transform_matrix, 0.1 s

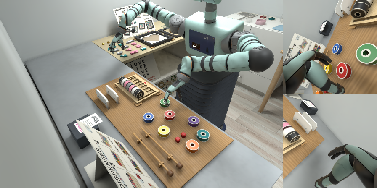R 492 -383 182, 0 0 -100, 100 0 0, 68, tips 13 -1 105, 20 80 105, 6 79 105. L 506 169 92, 10 25 -96, -98 17 -6, 68, tips 12 1 104, 20 -79 105, 5 -79 105. Base. Camera 1026 654 704, -44 -65 -62, -80 59 -6
right matrix: 0.000 1.000 -0.001 0.492 1.000 0.000 0.001 -0.383 0.001 -0.001 -1.000 0.182; gripper: 0.068; thumb: 0.013 -0.001 0.105; index: 0.020 0.080 0.105; middle: 0.006 0.079 0.105
left matrix: -0.150 -0.984 0.100 0.506 -0.953 0.171 0.250 0.169 -0.263 -0.058 -0.963 0.092; gripper: 0.068; thumb: 0.012 0.001 0.104; index: 0.020 -0.079 0.105; middle: 0.005 -0.079 0.105
base: 0.000 0.000 0.000

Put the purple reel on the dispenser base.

right middle: 0.006 0.080 0.105
left matrix: -0.167 -0.979 0.116 0.494 -0.890 0.201 0.409 0.201 -0.424 -0.035 -0.905 0.088; gripper: 0.067; thumb: 0.012 0.000 0.104
